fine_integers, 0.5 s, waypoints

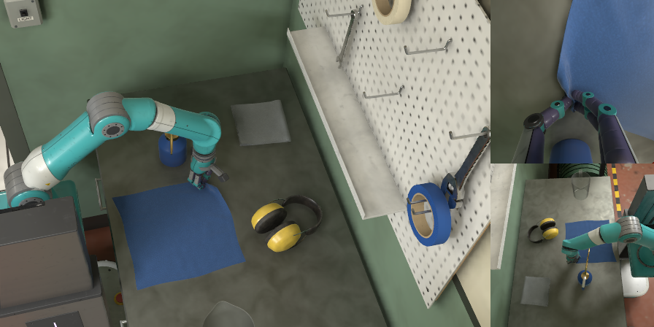R 80 -436 15, -2 4 -100, -53 85 4, 0, tips 0 -8 122, 10 6 124, -10 8 123. Camera -935 -190 1629, 53 -19 -82, -26 -96 6
8043,-43571,1468,8584,-30086,-652,27,0,-798,12187,967,558,12354,-967,781,12332

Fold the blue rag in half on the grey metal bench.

7828,-43338,1199,8600,-30083,-732,0,0,496,11740,967,-767,11944,-967,-441,11926
